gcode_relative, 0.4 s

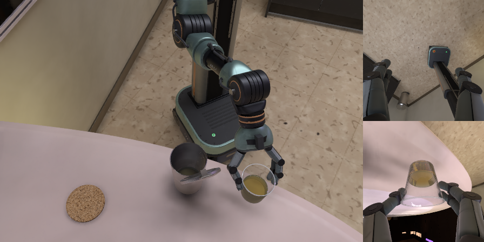R 696 -376 83, 61 -15 -78, 24 97 0, 65, tips 0 -44 145, 12 37 146, -12 39 146. L 315 326 299, 0 0 -100, 0 -100 0, 126, tips 0 75 145, 12 -74 147, -12 -74 147. Camera 899 -676 840, -49 24 -84, 45 89 -1

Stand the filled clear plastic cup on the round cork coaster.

T1 G91 G1 X-73.0 Y-3.3 Z21.7 A-0.1 B-0.1 C-6.2 S49.6
T2 G91 G1 X-0.4 Y-0.1 Z0.1
